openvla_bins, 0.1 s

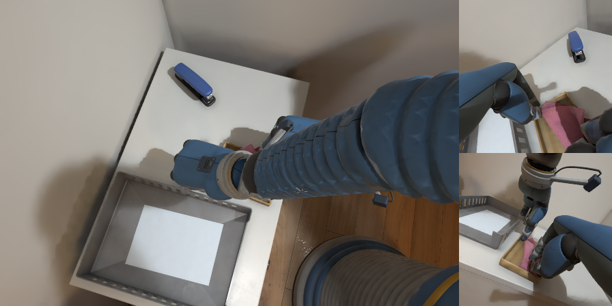R 102 35 806, -37 34 87, -89 -38 -23, 0, tips 26 62 198, 36 84 201, 11 72 101, -19 69 90. L -47 55 807, 5 33 94, 93 33 -16, 0, tips 27 -61 199, 30 -88 200, 11 -70 111, -18 -65 98. Camera 817, 0 -31 -95

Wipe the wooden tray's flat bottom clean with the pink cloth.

126 129 128 128 128 128 0 128 128 128 128 128 128 128 128 128 128 128 128 128 128 128 128 128 128 1 128 128 128 128 128 128 128 127 127 128 127 127
